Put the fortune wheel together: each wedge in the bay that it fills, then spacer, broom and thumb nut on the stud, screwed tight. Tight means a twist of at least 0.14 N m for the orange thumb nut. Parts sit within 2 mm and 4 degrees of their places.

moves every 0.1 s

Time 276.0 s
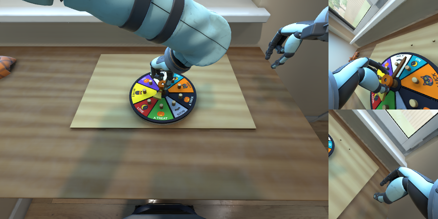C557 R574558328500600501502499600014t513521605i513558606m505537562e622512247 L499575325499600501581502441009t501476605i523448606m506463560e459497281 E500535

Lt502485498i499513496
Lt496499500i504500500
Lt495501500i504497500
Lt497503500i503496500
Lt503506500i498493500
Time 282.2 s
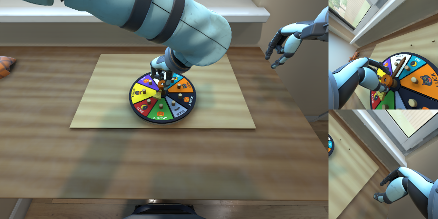C557 R574558328500600501502499600014t513521605i513558606m505537562e622512247 L499575325499600501581502441008t499477605i527450605m506463560e459497281 E500535

Lt500504499i499493500
L499498499t509507500i492492500
Lt514508500i486493500
Lt514505500i487496500
Lt509499499i492502499
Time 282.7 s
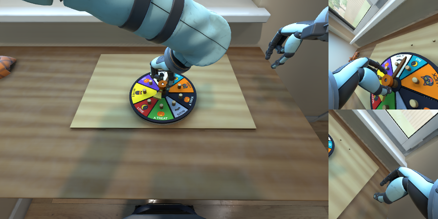C557 R574558328500600501502499600014t513521605i513558606m505537562e622512247 L499575325499600501581502441020t508484605i517440605m506463560e459497281 E500535

Lt505491499i497509499
Lt502486498i500514498
Lt498487498i501513498
Li502512497
Lt498487498i503512497
Lt498487497i504512496
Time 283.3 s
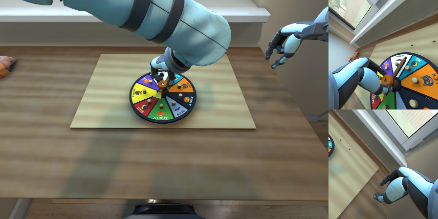C557 R574558328500600501502499600014t513521605i513558606m505537562e622512247 L499575325499600501581502441015t510481605i514444605m506463560e459497281 E500535

Lt497486497i504512496
Lt497485498i504513497
Lt497485498i503513497
Lt498484499i502513497
Li499513496
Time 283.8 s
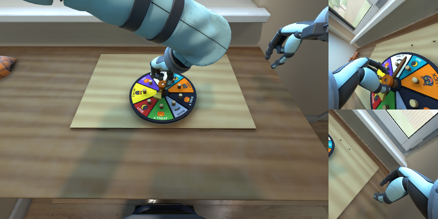C557 R574558328500600501502499600014t513521605i513558606m505537562e622512247 L499575325499600501581502442011t505478606i524448606m506463560e459497281 E500535

Lt493496499i503503500
Lt492498499i504499500
Lt492500498i504496500
Lt498502500i501495500
Lt506506500i495492500
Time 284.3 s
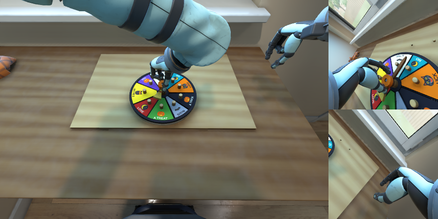C557 R574558328500600501502499600014t513521605i513558606m505537562e622512247 L499575325499600501581502441010t496477605i528447605m506463560e459497281 E500535

Lt513508500i488492500
Lt515507500i486494500
Lt511502499i490499500
Lt506494499i495507499
Lt502487498i499513498
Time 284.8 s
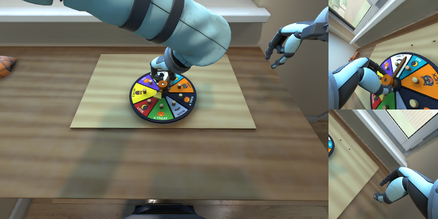C557 R574558328500600501502499600014t513521605i513558606m505537562e622512247 L499575325499600501581502441018t512483605i514441605m506463560e459497281 E500535

Lt501486498i500514497
Lt498488498i501512497
Lt498488498i503512497
Lt497487498i504512497
Lt497486498i505513497
Lt496485498i504513497
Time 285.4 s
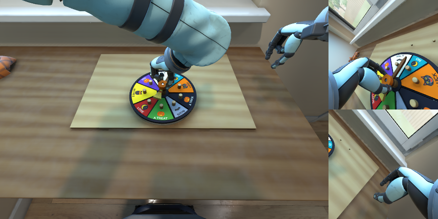C557 R574558328500600501502499600014t513521605i513558606m505537562e622512247 L499575325499600501581502441013t508479605i518445606m506463560e459497281 E500535

Lt497485498i503513497
Lt498484498i502513497
Lt499484498i501513496
Li499513496
Lt499490499i500508498
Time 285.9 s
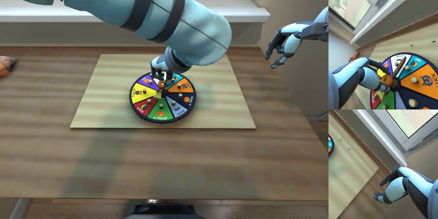C557 R574558329500600501502499600014t513521605i513558606m505537562e622512247 L500575325499600501581502442008t503477606i525451605m506463560e459497281 E500535

Lt494496499i502500500
Lt492500498i504496500
Lt494502499i502495500
Lt502505499i496492500
Lt511508500i490492500
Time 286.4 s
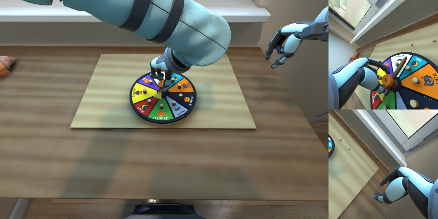C557 R574558329500600501502499600014t513521605i513558606m505537562e622512247 L499575325499600501581502441013t498479605i526445605m506463560e459497281 E500535

Lt515507500i486493500
Lt499499500i501501500
Lt503500500i499499500m500501501
Lt505500499i496497500m499501503
Li493496500
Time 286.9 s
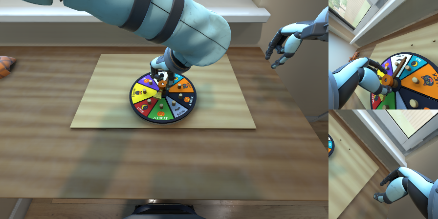C557 R574558328500600501502499600014t513521605i513558606m505537562e622512247 L499575325499600501581502441019t509482605i517439605m505464562e459497281 E500535

Lt505502499
L499499499t502503500i497497500
Li498498500
hold
L499499499
L499500499
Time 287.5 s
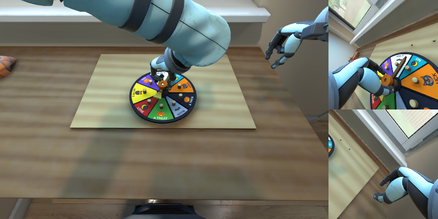C557 R574558328500600501502499600014t513521605i513558606m505537562e622512247 L499575325499600501581502441023t512485605i513436605m505464563e459497281 E500535

hold
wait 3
L499499499
L499500499
hold
hold
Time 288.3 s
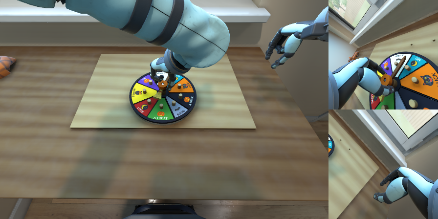C557 R574558328500600501502499600014t513521605i513558606m505537562e622512247 L499576325499600501581502441023t512486605i513436605m505464563e459497281 E500535

L499499499
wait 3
L499497498
hold
L499497499
L499497499
L499496499
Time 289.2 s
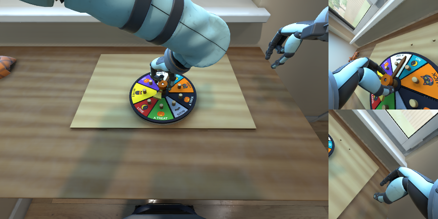C557 R574558329500600501502499600014t513521605i513558606m505537562e622512247 L499575325499600501581502441023t512486605i513436605m505464563e459497281 E500535

hold
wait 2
Lt500494500i500505500
hold
Lt500494500i500505500
Lt500500499i500506500
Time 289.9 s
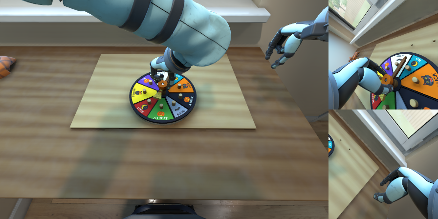C557 R574558328500600501502499600014t513521605i513558606m505537562e622512247 L499575325499600501581502441017t512482605i513440605m505464563e459496281 E500535

Lt500501500i500506500
Li500504500
Lt501494500i501504499m500500499
Lt501491499i501506498m500500497
Lt501493499i501505499
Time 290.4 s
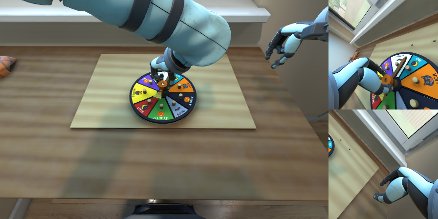C557 R574558328500600501502499600014t513521605i513558606m505537562e622512247 L499575325499600501581502441016t513481605i513443605m505464561e459496281 E500535

Lt500492498i500507498m500500497
Lm500500497
Lt500492498
Lm500500497
Lt501491499
Lm500500498
Li501508498m500499498
Lt501491498
Lm500499498
Lt501490498i501509498
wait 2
Lm500500499
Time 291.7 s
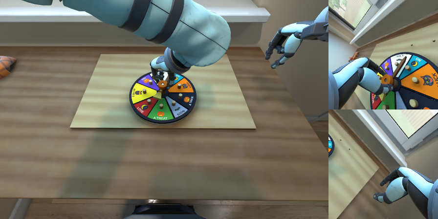C557 R574558328500600501502499600014t513521605i513558606m505537562e622512247 L499575325499600501581502441015t513481605i513443605m505462553e459496281 E500535

Lt501489498i501510498
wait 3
Lt501488497
hold
hold
L498499499500504500500i502511497
L498499499500510500500
L499498499500514499500t501487497i502512496
L499498500500515499500t500486497
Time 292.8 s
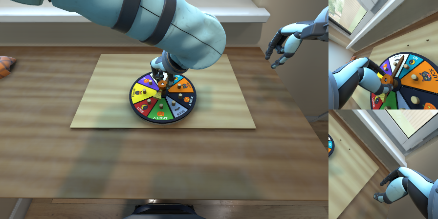C557 R574558329500600501502499600014t513521605i513558606m505537562e622512247 L499575325499600502573501431015t513481604i513444605m505462553e455496282 E500535

L499499500500515500500t500488497i501510497
L499499499500515500500t499489498i501508498
L499498499500515500500t498488497i501509498
L499498499500515500500t498490498i501508498
L499499499500515500500t498491498
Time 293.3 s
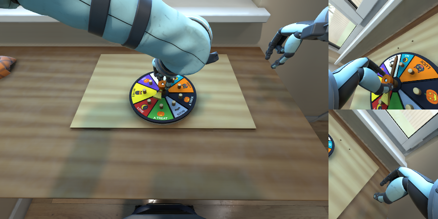C557 R574558329500600501502499600014t513521605i513558606m505537562e622512247 L499575325500600502550502413014t514480604i512444605m505462553e447497283 E500535

L499499499500515500500t498490498
L499498499500515499500t498489497i502510497
L499499499500515499500t497487497i502511497
L499499499500513500500i502512497
L499498499500509500500t495487497
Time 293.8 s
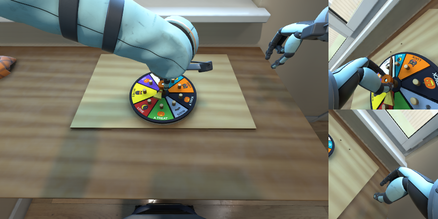C557 R574558329500600501502499600014t513521605i513558606m505537562e622512247 L500575325500600502525501403014t516479604i512444605m505462553e439500285 E500535

L499498499500507500500
L499499499500506499500
L499499499500505499500
L499499499500505500500t493488497
L499499499500506500500
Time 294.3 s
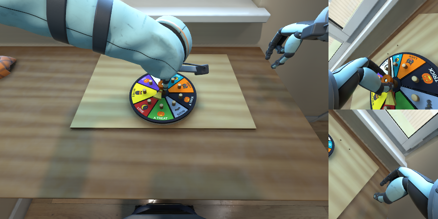C557 R574558329500600501502499600014t513521605i513558606m505537562e622512247 L500575325501600502515502401014t516479605i512444605m505462553e436501286 E500535

L498499499500506500500
L498498499500505500500
L499498499500507500500
L499499499500512500500
L498499499500515500500
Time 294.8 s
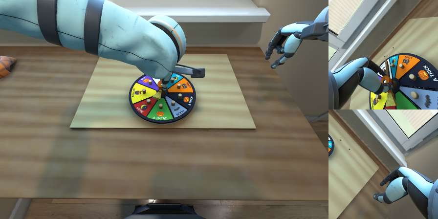C557 R574558328500600501502499600014t513521605i513558606m505537562e622512247 L501575325501600502500502400012t514478604i513446605m505462553e432503286 E500535

L498498499500512500500
hold
hold
hold
L498499499500509500500
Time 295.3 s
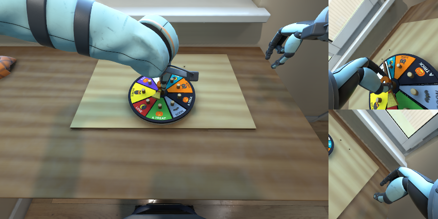C557 R574558328500600501502499600014t513521605i513558606m505537562e622512247 L501575325501600501489501401011t514478604i513446605m505462553e429505287 E500535

L499499499500523500500
L499499499500533499500
L498498499500537499500
L497499499500537500500t496490497
L499499500500537500500t496489497i501506498
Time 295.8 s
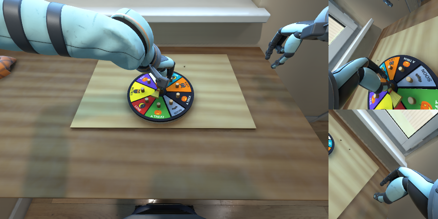C557 R574558329500600501502499600014t513521605i513558606m505537562e622512247 L501575325501600501437501422002t512473603i514454603m505462553e416514287 E500535

L501498500500536499500t501492498i500504499
L500498500500535499500t501493498
L499499499500535499500i500503500
L499499499500492500500t499495499
Li500503499
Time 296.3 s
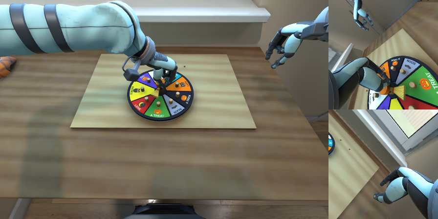C557 R574558329500600501502499600014t513521605i513558606m505537562e622512247 L502575324500600500411500454000t515466602i514457603m505462553e413521288 E500535

Lt499495499i501505499
L500498499
Lt500494498i501505498
L499499499i501505498
Lt499500500i500498500m500500502
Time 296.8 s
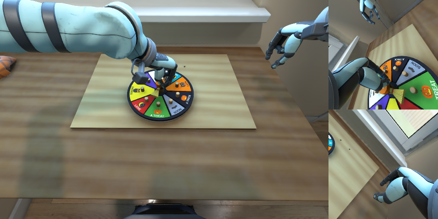C557 R574558328500600501502499600014t513521605i513558606m505537562e622512247 L502575324501600500415501447000t515466603i515457603m505462553e413519288 E500535

Lt498510501i498488502m500501504
Lt498516502i498482502m500501508
Lt498517502m500501505
Lt498515501
Lt498510500m500500502
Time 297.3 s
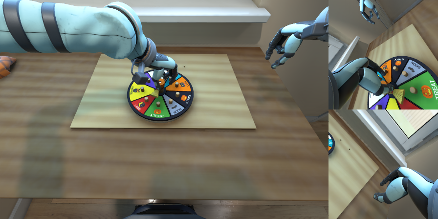C557 R574558329500600501502499600014t513521605i513558606m505537562e622512247 L502575324501600500415501448020t513484605i513440605m505464559e413519288 E500535

Lt500503500
Lt500499500m500500502
Lt500497500m500500502
hold
hold
Lt500499500
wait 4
L499498499500497500500
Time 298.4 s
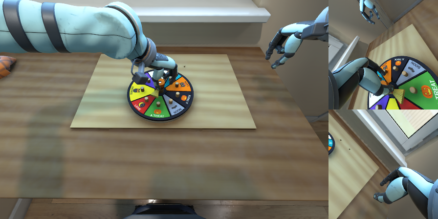C557 R574558328500600501502499600014t513521605i513558606m505537562e622512247 L502575324501600500415501447019t513483604i513439605m505464562e413519288 E500535

L498499499500486500500
L497499498500475500500
L498498498500470500500
L499498499500469500500
L498498499500469500500
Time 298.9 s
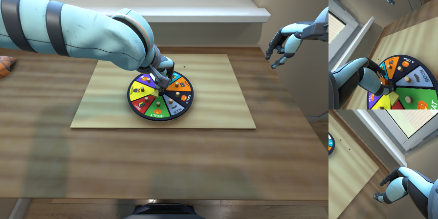C557 R574558328500600501502499600014t513521605i513558606m505537562e622512247 L501575324501600500450500413019t513483604i513439605m505464562e418512287 E500535

L498498499501469500500
L499499498501470500500
L499499498500470500500
L499498498500472501500
L499498499500483501500
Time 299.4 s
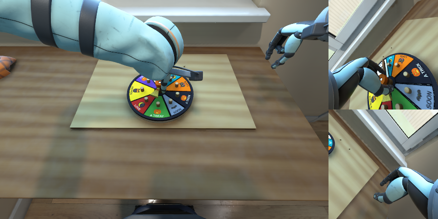C557 R574558328500600501502499600014t513521605i513558606m505537562e622512247 L501575324500600501501501400020t513483604i514438605m505464562e431503286 E500535

hold
hold
Li499501500
Li498501500
L497499498
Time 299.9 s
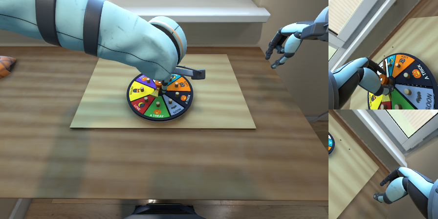C557 R574558328500600501502499600014t513521605i513558606m505537562e622512247 L500575324500600501503501400020t513483604i513438606m505464562e433502286 E500535

hold
hold
Li498503499
Lt500495500i499507499
L498499499i500506500
Lt500495500
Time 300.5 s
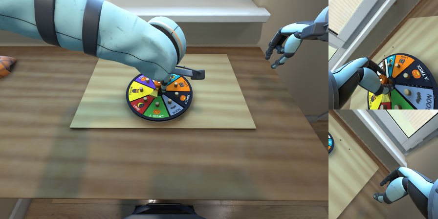C557 R574558328500600501502499600014t513521605i513558606m505537562e622512247 L500575324500600501503501400016t513480604i513440606m505464562e432502286 E500535

L499499498t500496500i500506500
Lt500496500i500508499
Lt500496500i500509499
L499499499t500496500i500509499
Lt500496500i500509499
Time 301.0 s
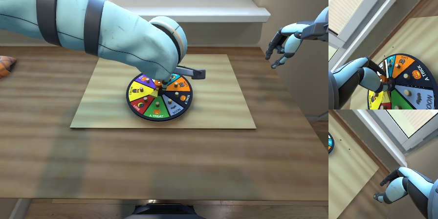C557 R574558328500600501502499600014t513521605i513558606m505537562e622512246 L501575324500600501503501400009t513474604i513443606m505464562e433502286 E500535

Lt500496500i501509499
Lt500496500i501510499
L499499498t500496500i501510499
Lt500496500i501511499
L499499498t500496500i501511498
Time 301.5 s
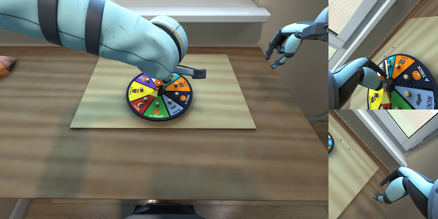C557 R574558328500600501502499600014t513521605i513558606m505537562e622512246 L501575325500600501503501400001t513469605i514447607m505464562e433502286 E500535

Lt500496500i501511498
L499499499t499496500i500509498
Lt500497499i501511497
Lt501493497i502515495m500500498
Lt501488495i502516494m500500497
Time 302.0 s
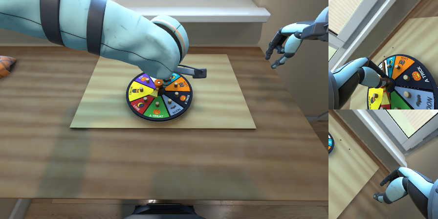C557 R574558328500600501502499600014t513521605i513558606m505537562e622512246 L501575325500600501503501400000t513465604i515456606m505464562e433503286 E500535

Li502515494
Lt501492497i501510496m500500497
L499499500t502491497i502511496m500500497
hold
Lt501490497m500500497
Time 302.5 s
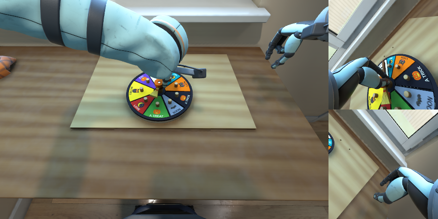C557 R574558329500600501502499600014t513521605i513558606m505537562e622512247 L501575325500600501503501400000t513465604i516459605m505464557e433503286 E500535

Lt501489496i500511495
Lt501491497i499507497m500500498
Lt502490497i499508497m500499499
Lt502487495i500512495m500499499
L499498499t502487495m500499499
Lt502488496i502512495m500499498
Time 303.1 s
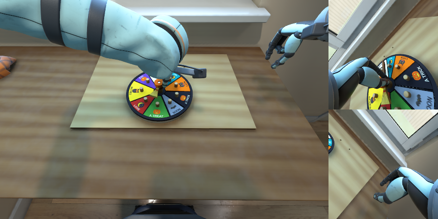C557 R574558329500600501502499600014t513521605i513558606m505537562e622512247 L501575325500600501503501400000t512465604i514458605m505463554e433503286 E500535

Lt502491497i502508497m500500499
Lt501496499i500502499m500500501
Lt502486495i502511495
Lt503485495i502513494m500500501
Lt503484494m500500499
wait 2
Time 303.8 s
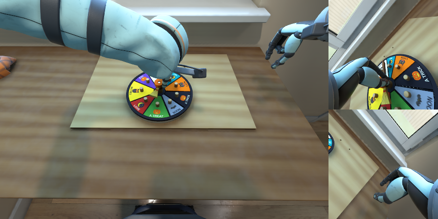C557 R574558328500600501502499600014t513521605i513558606m505537562e622512247 L501575325500600501503501400000t511466605i514460605m505462554e433503286 E500535

R496499498500499500500 L499498499500501500500m500500499
R493500496501498500500 L500497499500502500500t503485495
R489501495501497500500 L500497499500504500500i502512495
R485503493501496500500 L500496498500505499500t503486496
R478504490502495501500 L500494498501507499500t503487496i502512495
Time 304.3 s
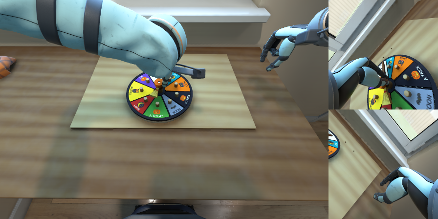C557 R570560327500600502498498600014t513521605i513558606m505537562e622512247 L501574325500600501498501400000t511465605i516459605m505463553e432503286 E500535

R472504486503493501500 L500493498501509500500t502498500i498499500m500500502
R466507483503491501500 L499491499500512500500m500501505
R460510482503490502500 L499490499500514499500m500501507
R456512481504489502500 L498492500500515499500m500501506
R454513480504488502500e487497520 L497494500500515500500t502496499i500501500m500500504
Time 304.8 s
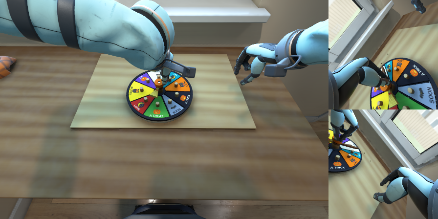C557 R550565319497600509481491598014t513521605i513558606m505537562e619512252 L502570325501600501475502403000t511467606i514458605m505464559e425506286 E500535

R454511480504488502500 L494495501500515500500t502495499
R457509482504489502500 L493495501500514499500t502494498i500503499
R462507483503490501500 L492497501500512499500t502492497i501506498
R469506484502492501500 L492498502500510500500m500500499
R477504488502494502500 L494498502500508500500t502492498i501507498m500500498
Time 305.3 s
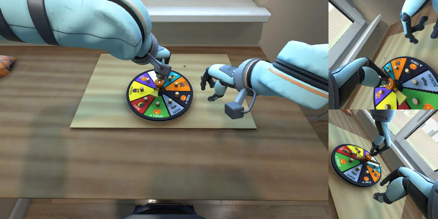C557 R528570310493599514463484592014t513521605i513558606m505537562e611510264 L499569326501600501452502413000t511465605i514457605m505464561e416510285 E500535

R483503492502495501500 L495498501500506500500t503491497i502509497m500500497
R488502495501497501500 L496499500500504500500
R492501496501498501500 L497498500500502499500t502494499i500504499
Lm500500501
L500499499500501500500
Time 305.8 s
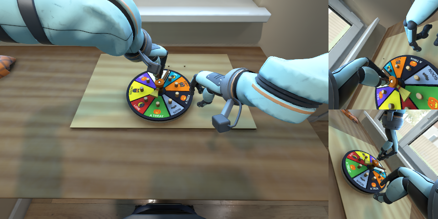C557 R522572307490598516458482589014t513521605i513558606m505537562e608511268 L497569327502600501446502416000t510465605i514458605m505464558e413511285 E500535

L500499498t502495498i500502499m500500502
Lt502496498
Lt502497499m500500502
Lt502500500i500495501m500500504
Lt502513502i499483503m499498517
